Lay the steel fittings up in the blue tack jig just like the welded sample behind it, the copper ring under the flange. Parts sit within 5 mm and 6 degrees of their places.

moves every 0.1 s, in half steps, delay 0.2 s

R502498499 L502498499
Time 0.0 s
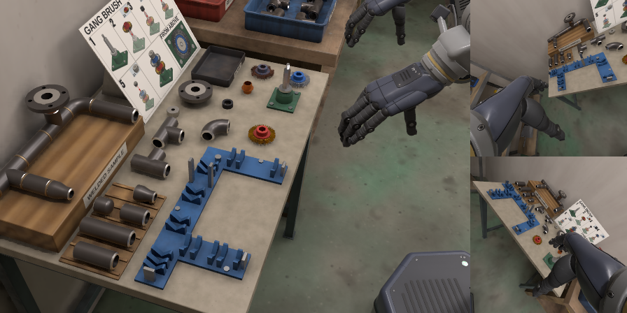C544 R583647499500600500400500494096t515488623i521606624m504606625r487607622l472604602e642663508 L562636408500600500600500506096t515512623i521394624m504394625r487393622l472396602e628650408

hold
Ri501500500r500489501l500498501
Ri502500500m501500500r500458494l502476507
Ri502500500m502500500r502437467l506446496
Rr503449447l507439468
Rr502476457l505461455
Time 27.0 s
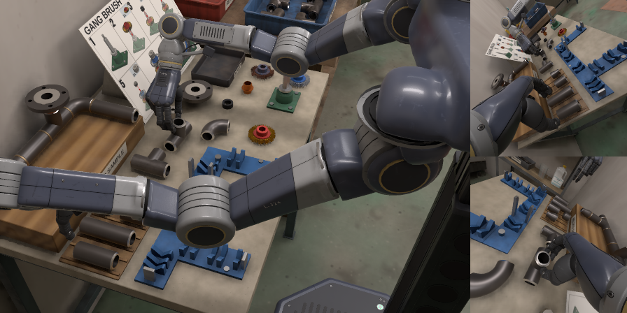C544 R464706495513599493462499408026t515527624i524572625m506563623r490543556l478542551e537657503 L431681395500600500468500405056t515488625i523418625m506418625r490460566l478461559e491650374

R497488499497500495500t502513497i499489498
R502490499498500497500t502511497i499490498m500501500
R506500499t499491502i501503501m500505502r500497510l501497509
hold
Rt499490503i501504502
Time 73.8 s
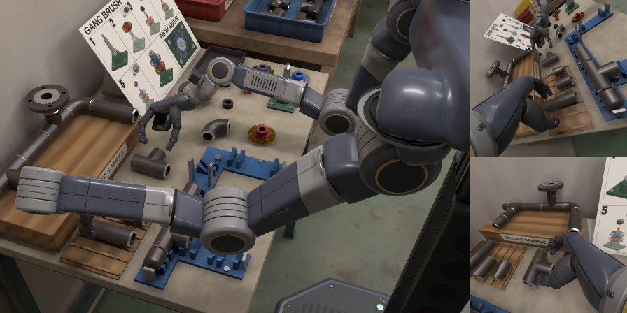C544 R455706475476573436406500535054t515512625i524581625m506581626r490540567l479539559e567685480 L434695405501600499486499401049t515485624i523421625m506421625r490459566l478461560e499662380

L497512511500516500500
L499508507498512501500
hold
hold
hold
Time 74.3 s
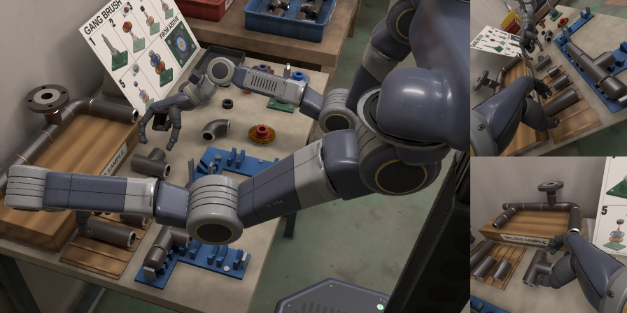C544 R455706475476573436406500535054t515512625i524581625m506581626r490540567l479539559e567685480 L432700408500600499468499405048t515485624i523422625m506422625r490459566l478461560e495656380

hold
R502508499498500501500t500501500m500499500r500500499
R501520497
R500526496t501505499i500497499m500497499
R500526496t500501500i500499500m500500499
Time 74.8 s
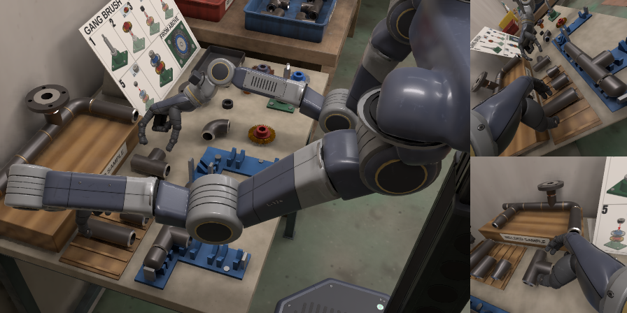C544 R455707475475572435406500535054t515512625i524581625m506581626r490540566l479539559e567685480 L432700408500600499468499405048t515485624i523422625m506422625r490459566l478461560e495656380

R501524497
R502520499498502501500t500498500m500501500
R502518499
R501516502
R501508502
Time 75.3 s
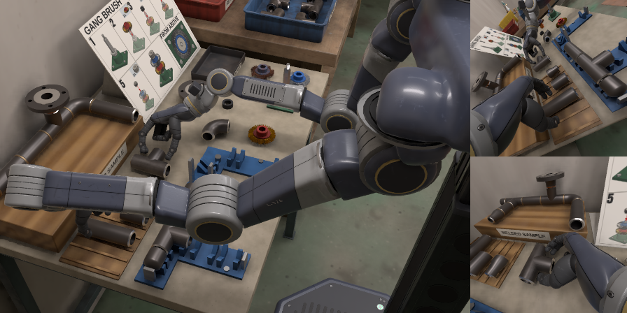C544 R455714474475571435407500536052t515514624i524580625m506580625r490540566l479539559e567685480 L432700408500600499468499405048t515485624i523422625m506422625r490459566l478461560e495656380

hold
hold
Rt500509500i500492500m500492500
Rt500512500i500488500m500489500
Rt500511500i500489500m500489500
Rt500506499i500497499m500498499
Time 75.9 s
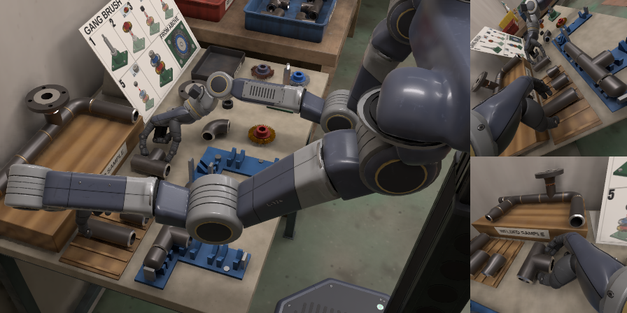C544 R454716475475571435407500536044t515517624i524576626m506576625r490540566l479539559e568685480 L432700408500600499468499405048t515485624i523422625m506422625r490459566l478461560e495656380

Rt501517496i499495498m500495498r500500497l500501498
Rt503529490i498489496m500489495l501500497
Rt503531489i498487496m499487495r500500497l501501497
Rt504531489i499484496m499483494r500500497l501501498
Rr500500497l501500498
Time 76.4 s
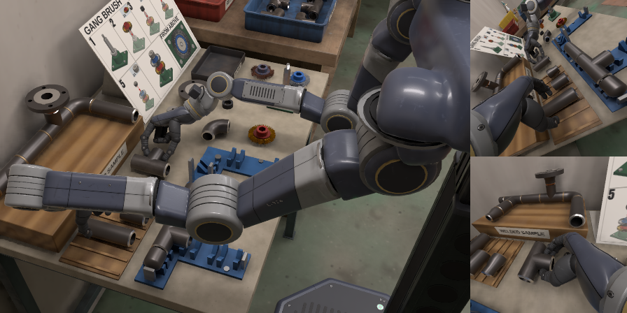C544 R454716475475571435407500536032t515524624i523570625m506572625r490540563l479539557e568685480 L432700408500600499468499405048t515485624i523422625m506422625r490459566l478461560e495656380

Rr500500497l500500498
Rr500500497l500500498
Rt503529490i498485496m500485495l500500498
Rt503527491i498486496m500486495r500501498l500501498
R502498499503500498500t503526492i498487497r500501498l500501498
R501496497508500498500t503525492i498488497m500487495
R500494496512500498500t503524493m499487496r499501499l500501499
R501492493516500496500
